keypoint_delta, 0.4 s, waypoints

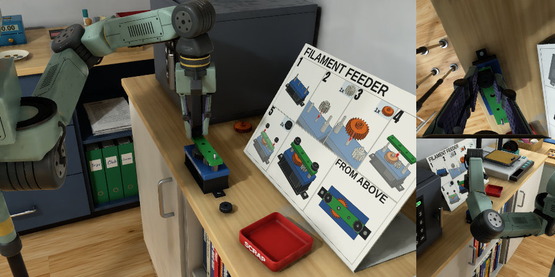R -27 443 823, 1 100 -1, 100 -1 4, 24. Base. Camera 1405, 0 50 87, 100 0 0

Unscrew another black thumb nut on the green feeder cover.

R500500500484500500513501501
